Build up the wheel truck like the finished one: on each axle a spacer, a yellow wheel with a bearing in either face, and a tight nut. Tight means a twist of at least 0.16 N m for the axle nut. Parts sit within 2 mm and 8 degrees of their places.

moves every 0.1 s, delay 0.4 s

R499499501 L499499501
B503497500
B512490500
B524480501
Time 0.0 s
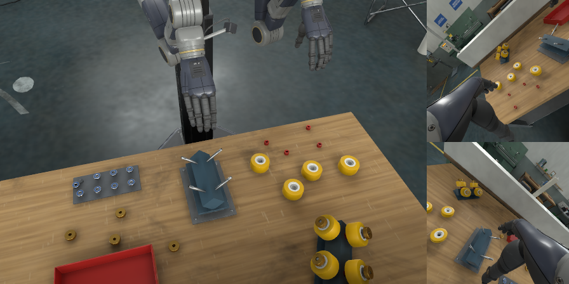C550 R493649404500600500525500403096t515488623i521606624m504606625r487607622l472604602e468654479 L568650463500600499475501597096t515512623i521394624m504394625r487393622l472396602e547665522

B533471501
B540466500
B543463500
B542464501
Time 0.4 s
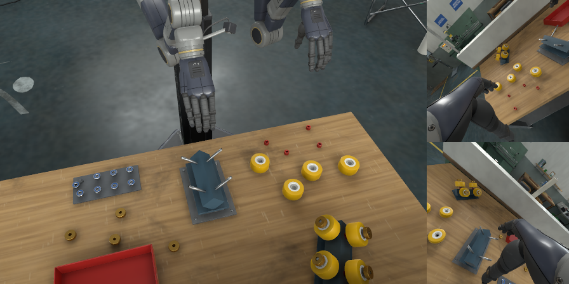C550 R491648400499600499525499403096t515488623i521606624m504606625r487607622l472604602e465654472 L566650459500600499475501597096t515512623i521394624m504394625r487393622l472396602e544665515

B536468501
B529475501
B519484500
R502498505
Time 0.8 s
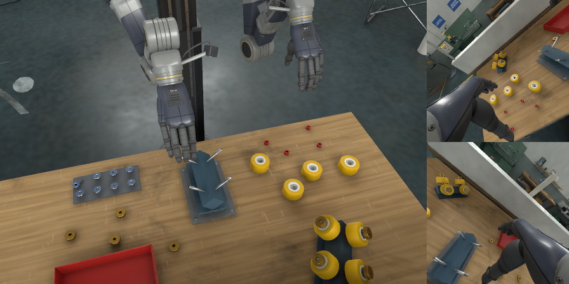C550 R479650375500600500525500403096t515488623i521606624m504606625r487607622l472604602e455654451 L554650434501600500475500597096t515512623i521394624m504394625r487393622l472396602e533665494

hold
hold
L501500502
hold
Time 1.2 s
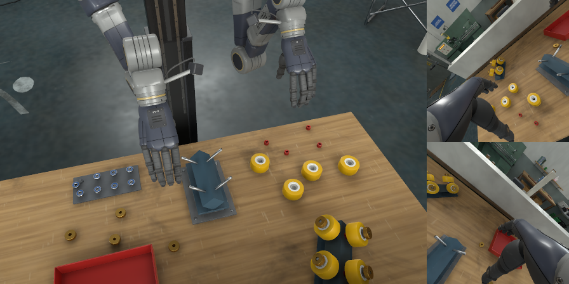C550 R474650365500600500525500403096t515488623i521606624m504606625r487607622l472604602e450654441 L549650424501600500475500597096t515512623i521394624m504394625r487393622l472396602e528665484

hold
hold
hold
hold
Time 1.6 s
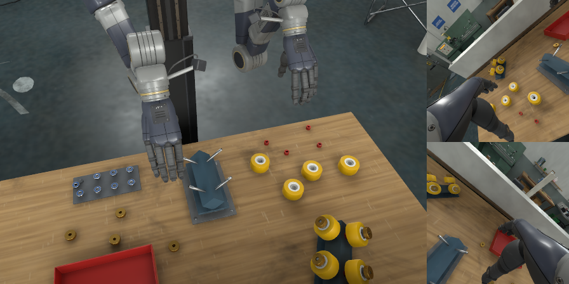C550 R475649367499600500525500403096t515488623i521606624m504606625r487607622l472604602e450654441 L550650426500600499475501597096t515512623i521394624m504394625r487393622l472396602e528665484

hold
hold
R499505500e500504499 L499505500e500505499
R499513500e500513499 L499513500e500513499
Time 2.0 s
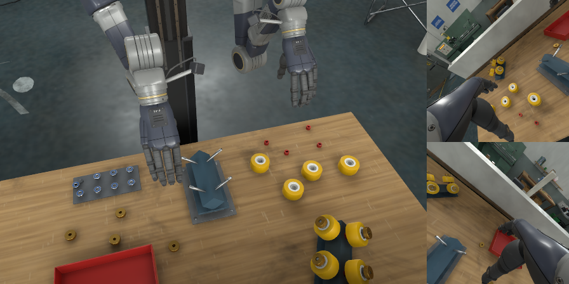C550 R475649366500600500525500403096t515488623i521606624m504606625r487607622l472604602e450654441 L550650425500600499475501597096t515512623i521394624m504394625r487393622l472396602e528665484

R499520500e500519500 L499520501e500519500
R499524501e499522501 L499523501e498522504
R499524502e498522502 L499524501e497521505
R499521501e499520501 L499521501e499520502
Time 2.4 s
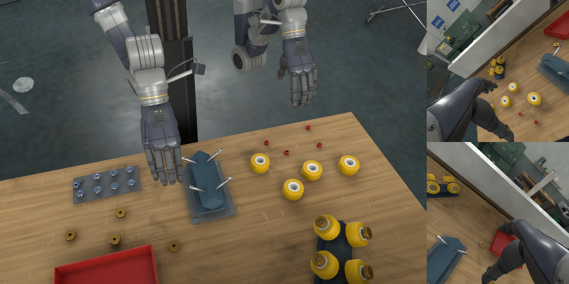C550 R475652366499600500525500403096t515488623i521606624m504606625r487607622l472604602e450656441 L550653425500600500475501597096t515512623i521394624m504394625r487393622l472396602e528668484

R499519501e500519499 L499519501e500519499
R499514501e502517497 L499514501e504519494
R499506501e504511496 L499507501e506512491
hold
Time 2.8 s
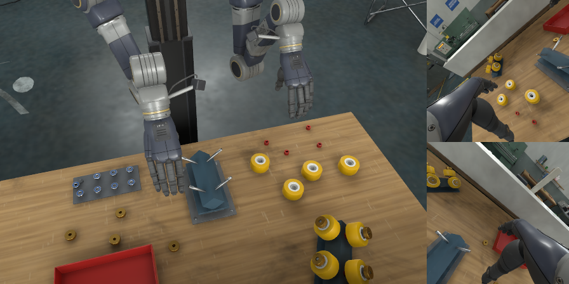C550 R475663366499600500525500403096t515488623i521606624m504606625r487607622l472604602e449666442 L550664425500600500475501597096t515512623i521394624m504394625r487393622l472396602e527677486

hold
L499499501
hold
hold
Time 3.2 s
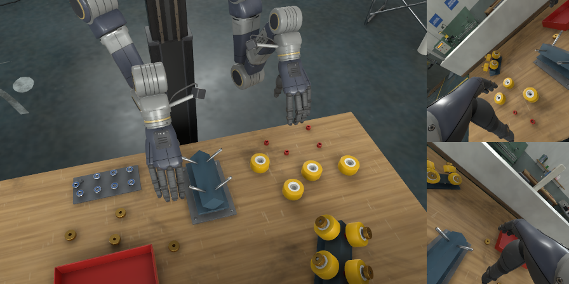C550 R475667366500600500525500403096t515488623i521606624m504606625r487607622l472604602e450671440 L550668425500600500475501597096t515512623i521394624m504394625r487393622l472396602e528683483

Lr500501500
Li501500500m501500500r500518501l500505503
Li502500500r501547490l503533506
Lm502500500r502563461l507560489
Li502500500r502546449l507558460
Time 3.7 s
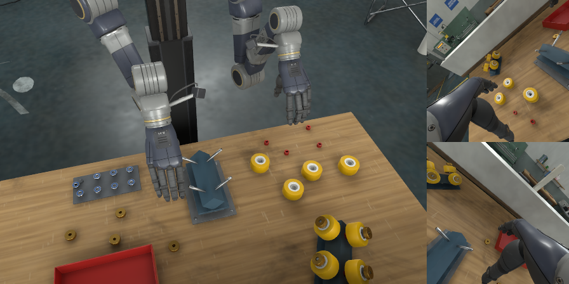C550 R475667366499600500525500403096t515488623i521606624m504606625r487607622l472604602e450671441 L550667425500600499475501597096t515512623i521394624m504394625r487393622l472396602e528683483

Lr501519456l502531454
Lr501503480l501507471
Lr501500494l500499489
L500500501t500498501i500501501m500502500r501500498l501500495
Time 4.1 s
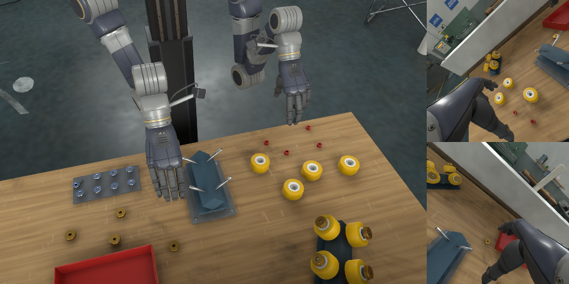C550 R475667366499600500525500403096t515488623i521606624m504606625r487607622l472604602e450671441 L550667425500600499475501597096t515512623i523395624m506394625r489458588l478455593e528683483

R494500500 L502500502t500495501i500504501r500500498
R488500498 L505500503t500498501m500502500
R482500498500498500500 L507501504t500493502m500502501
R477500499500496500500 L508503506500499500500t500484503i500503501m500508501r500499498l500499498
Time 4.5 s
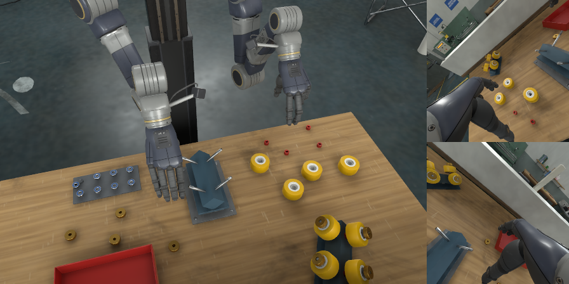C550 R475667366499600500525500403096t515488623i521606624m504606625r487607622l472604602e450671441 L550667425500600499475501597096t515512623i524395624m506394625r490460568l478461562e528683483

R471499500500495500500 L510505508500498500500t500495501i500498499m500505500r500499500l500499500
R466499501500493500500 L512506509500497500500t500499499i500501498m500506499l500500501
R460499502500491500500 L513508510500497500500i500503498m500503499r500500501
R455500503500489500500 L514510512500497499500t500498499i500504499m500504500
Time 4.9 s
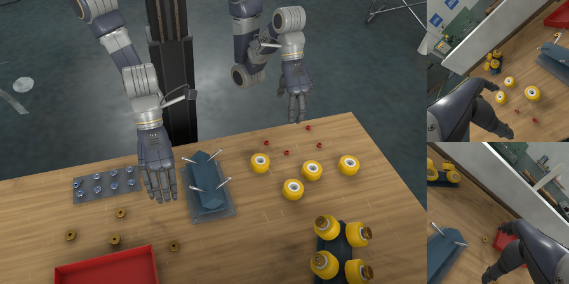C550 R468667365499600500528500404096t515488623i521606624m504606625r487607622l472604602e447672440 L553668427500600500474500597088t515504625i523403627m506398626r490460566l479461559e528683484

R452502504500488499500 L516512514500496499500i500501499m500505500
R451505505500488499500 L518514515500495500500t500493500i500504500m500508500
R450506506500488500500 L519517517500495500500t500491500i500509500m500505500
R451506508500488501500 L519520518500495499500t500494500i500507500m500507500
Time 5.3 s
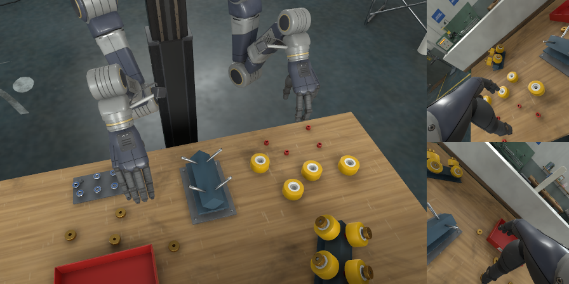C550 R453667365499600500539500408096t515488623i521606624m504606625r487607622l472604602e443673438 L558672430500600500471500596082t515502625i523406626m506404625r490459566l478461560e526683487

R454506508500489500500 L518521517500495499500t500491500i500509500
R456506507500489500500 L517521517500495500500t500496500m500506500
R460505505500490500500e462502495 L515520514500496500500t500495500i500501500m500507500
R464505505500491500500e448505504 L512519511500497500500t500488499i500506499m500508499r500500499l501500499
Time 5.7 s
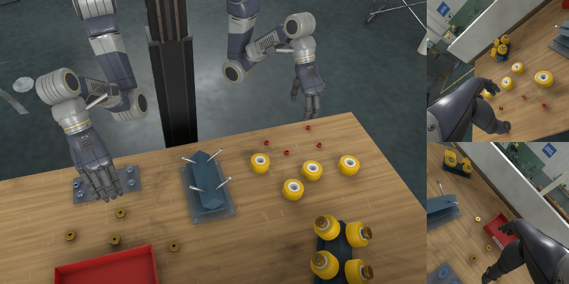C550 R431669367500600499555500417096t515488623i521606624m504606625r487607622l472604602e435674435 L567679437500600500464500593067t515494625i523413626m506411625r490459566l478461560e521684493

R465507507501491500500e450503509 L511517510500497499500t500497500i500505500m500504500r500501500
R461508507500490500500e452500510 L510519511499496499500t500496500i500506500m500505500
R455509508500490500500e452497511 L511521512499496500500t500497500i500504500m500504500
R452508510500490500500e453494512 L509521511500497500500t500496500i500505500m500505500
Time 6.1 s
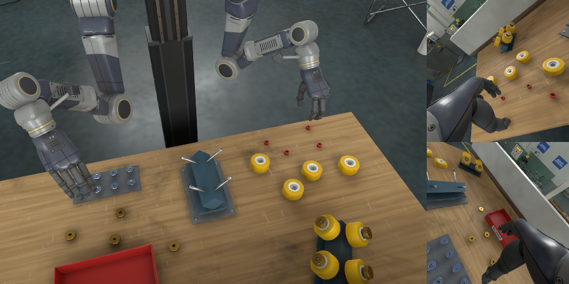C550 R411672370500600499570499428096t515488623i521606624m504606625r487607622l472604602e417674432 L575689444500600500457500590051t515486625i523419625m506420625r490459566l479461560e513683499

R453506510500490500500e456491512 L507519509500498499500t500496500m500505500l500500501
R458505508500492500500e463489509 L506517507t500491498i500505499m500504499r500499499l500500499
R463504505500494500500e471488506 L504516505500499500500t501478494i499511498m500510497r500500497l500500498
R470503504500496500500e477489505 L503514503t500497500i500502500m500502500r500499500l500499500
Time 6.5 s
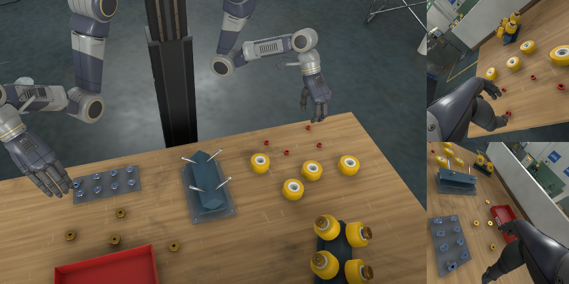C550 R392676373500600500580500440096t515488623i521606624m504606625r487607622l472604602e396673437 L579698448500600499452501588039t515480624i523426625m506426625r490460566l479461559e509683502

R476502503e481492506 L502513501t500506502i501497501m500498502r500500501l500500501
R483502502 L502510501
R489501502e491496505 L501507501
R495501502
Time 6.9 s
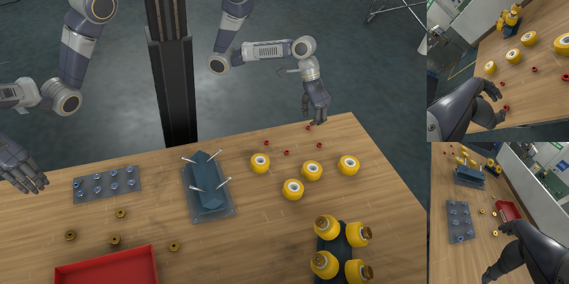C550 R375678375501600500586499449096t515488623i521606624m504606625r487607622l472604602e382668440 L581705450501600499451501587016t516465621i523435624m506434623r490460564l479461558e506682504

hold
hold
hold
hold
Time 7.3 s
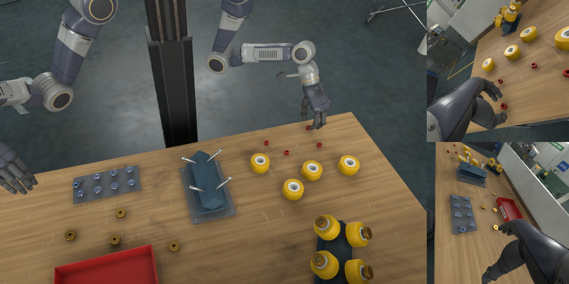C550 R370679376500600500586500449096t515488623i521606624m504606625r487607622l472604602e378666442 L581709450501600500451501587033t515477625i524429625m506429626r490460566l479461559e505682505

hold
R500498502 L501500502
hold
R501498501
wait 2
L501503500
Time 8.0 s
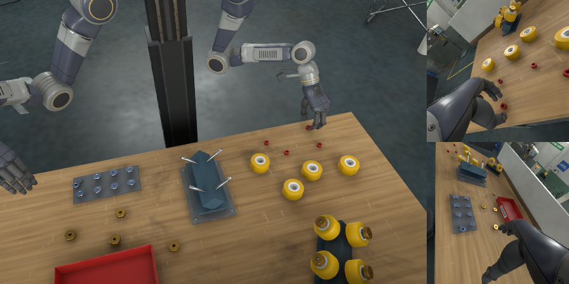C550 R370679376500600500586500449096t515488623i521606624m504606625r487607622l472604602e378666442 L581709450501600500451501587033t515477625i524429625m506429626r490460566l479461559e505682505

L502507500
L502508500
L502508500
L501508500500499500500
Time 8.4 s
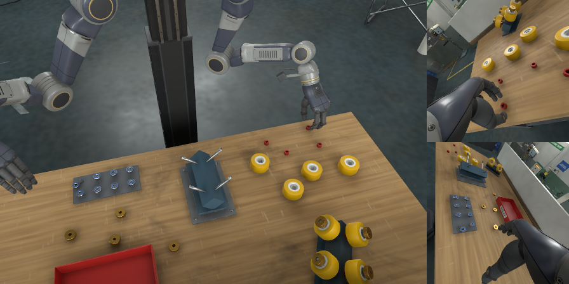C550 R370679376500600500586500449096t515488623i521606624m504606625r487607622l472604602e378666442 L582709450501600499451501587033t515477625i524429625m506429626r490460566l479461559e505682505

L500507501
hold
hold
Lt500494500i500504500m501505500
